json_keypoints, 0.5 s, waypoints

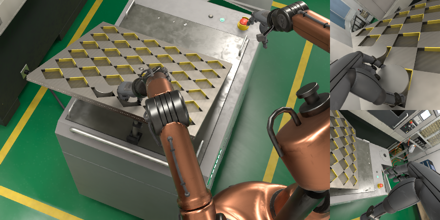R 553 -257 1434, 0 0 -100, 100 0 0, 81, tips 13 -10 103, 18 89 104, 3 89 105, -11 90 102. L 613 164 1219, 1 -1 -100, -71 -71 0, 40, tips 13 -4 105, 13 -76 105, 5 -37 61, -8 -34 55. Camera -197 406 2596, 45 -21 -87, -39 -92 2
{"right": {"points": [553.3, -257.1, 1554.1, 502.9, -257.1, 1434.1, 603.5, -257.1, 1434.1], "thumb": [12.5, -10.3, 103.3], "index": [17.8, 89.0, 104.3], "middle": [3.3, 89.5, 105.3], "ring": [-10.6, 89.9, 102.2]}, "left": {"points": [611.8, 164.7, 1338.9, 592.4, 142.6, 1218.8, 634.5, 184.9, 1219.1], "thumb": [12.8, -4.0, 104.9], "index": [12.8, -75.5, 105.5], "middle": [5.0, -36.9, 61.4], "ring": [-8.2, -33.9, 54.8]}}

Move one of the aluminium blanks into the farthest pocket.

{"right": {"points": [553.3, -257.2, 1554.1, 502.9, -257.3, 1434.1, 603.5, -257.2, 1434.1]}, "left": {"points": [613.7, 155.1, 1357.2, 599.0, 137.6, 1237.3, 630.8, 168.9, 1237.2], "thumb": [13.8, -32.3, 101.0], "index": [14.9, -44.8, 100.6], "middle": [5.0, -36.9, 55.6], "ring": [-8.2, -34.0, 51.5]}}
